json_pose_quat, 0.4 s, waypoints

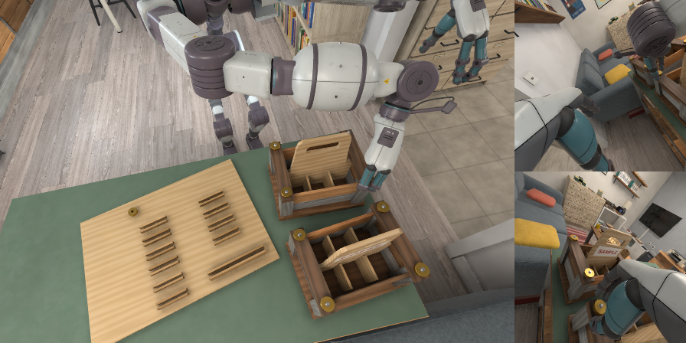R 868 205 912, 0 0 -100, 66 -75 0, 41, tips 21 27 153, 33 89 155, 9 88 154. L 679 498 1046, 0 1 -100, -100 -1 0, 119, tips 21 14 152, 30 -130 154, 6 -130 154. Camera 1088 -155 1523, -49 11 -86, 34 94 -7
{"right": {"position": [0.868, 0.205, 0.912], "rotation": [0.002, 0.936, 0.351, -0.001], "gripper": 0.041, "thumb": [0.021, 0.027, 0.153], "index": [0.033, 0.089, 0.155], "middle": [0.009, 0.088, 0.154]}, "left": {"position": [0.679, 0.498, 1.046], "rotation": [0.003, -0.709, 0.705, 0.001], "gripper": 0.119, "thumb": [0.021, 0.014, 0.152], "index": [0.030, -0.130, 0.154], "middle": [0.006, -0.130, 0.154]}}

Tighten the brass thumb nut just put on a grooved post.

{"right": {"position": [0.865, 0.206, 0.912], "rotation": [0.002, 0.859, 0.512, -0.001], "middle": [0.009, 0.089, 0.154]}, "left": {"position": [0.680, 0.498, 1.046]}}
